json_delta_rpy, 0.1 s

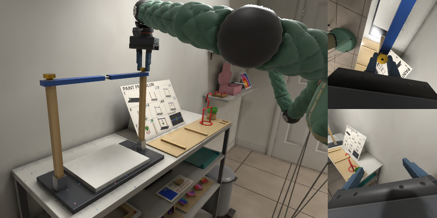R 573 -517 408, 84 43 -34, 54 -76 36, 110. L 830 377 379, 0 0 -100, 100 -3 0, 27. Base. Camera 379 1115 465, 41 -87 -28, -90 -44 6

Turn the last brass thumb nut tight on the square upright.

{"left": {"position": {"x": -0.1, "y": -0.3, "z": -0.1}, "rotation": {"roll": 0.0, "pitch": 0.0, "yaw": -11.5}, "grip": 0.14}}
